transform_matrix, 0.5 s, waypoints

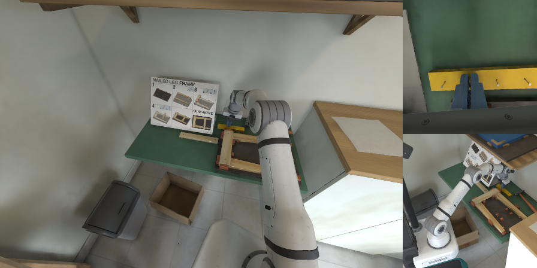R 685 373 854, 8 12 -99, 29 -95 -10, 2. Base. Head 29 47. Camera -7 192 1507, 60 33 -73, 49 -87 0
matrix: 0.954 0.288 0.079 0.685 0.278 -0.953 0.122 0.373 0.110 -0.095 -0.989 0.854; gripper: 0.002
base: 0.000 0.000 0.000
head: 0.507 0.821

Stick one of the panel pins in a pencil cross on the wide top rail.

matrix: 0.963 0.268 0.005 0.691 0.250 -0.905 0.344 0.353 0.097 -0.331 -0.939 0.853; gripper: 0.000
head: 0.509 0.821
